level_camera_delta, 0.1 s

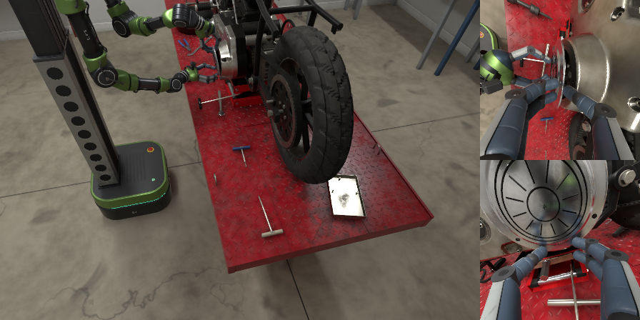R -113 965 1436, 96 8 25, 23 22 -95, 38, tips 0 -28 146, 12 27 147, -12 28 146. L -112 820 1422, 27 94 22, 92 -32 22, 7, tips 0 13 145, 12 -10 145, -12 -11 146. Base. Camera 1906, 2 76 65, 100 -2 0

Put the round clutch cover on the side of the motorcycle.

R508499502500501501505t500497500i500504501m500500500 L501494499500500500498t500498499i500500500m500500500
